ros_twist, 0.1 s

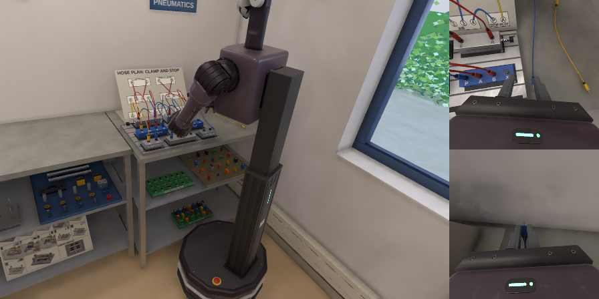R 702 -429 909, 81 -8 -57, -14 -99 -5, 13. L 361 -211 969, 48 -32 -81, -55 -83 0, 40. Base. Camera -481 1031 1612, 43 -75 -51, -82 -56 14

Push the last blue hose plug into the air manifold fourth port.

right_twist: {linear: {x: -0.024, y: -0.028, z: 0.124}, angular: {x: 0.33, y: -0.14, z: -0.14}}
right_gripper: {position: 0.007}
left_twist: {linear: {x: 0.000, y: 0.000, z: 0.000}, angular: {x: 0.00, y: 0.00, z: 0.00}}
left_gripper: {position: 0.040}
cmd_vel: {linear: {x: 0.000, y: 0.000}, angular: {z: 0.00}}
